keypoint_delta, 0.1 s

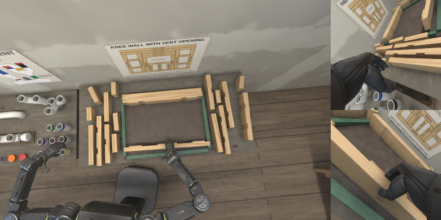R 7 1358 3, -4 100 -8, -16 7 98, 24, tips 13 20 104, 17 56 105, 4 56 106, -11 63 102, -24 62 92. L -692 1208 -26, 0 100 1, -58 1 -82, 48, tips 13 -9 104, 17 -70 106, 3 -70 105, -11 -70 103, -23 -72 92. Base. Camera 1460, 0 98 20, 100 0 0

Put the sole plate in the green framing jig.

R498503497503502514508500485t502536483i500478491m500490495r500496499l501498500 L499500500503500503498500495t500501500i500500500m500500500r500500500 B500500500
